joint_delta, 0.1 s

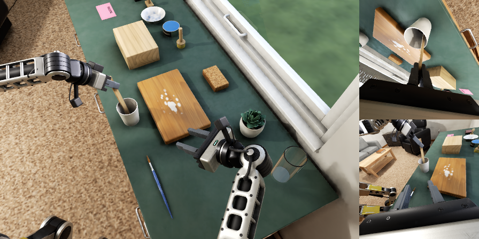R joints 50 71 -44 76 -41 79 -79, 480 -340 191, 23 87 -44, 97 -26 0, 44. L joints 84 12 -80 75 63 -65 54, 603 -40 166, 51 -31 -80, 25 95 -21, 6. Torso joints 323. Camera 154 -461 829, 50 21 -84, 35 -94 -3

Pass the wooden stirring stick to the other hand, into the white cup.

L498500499500498502501494
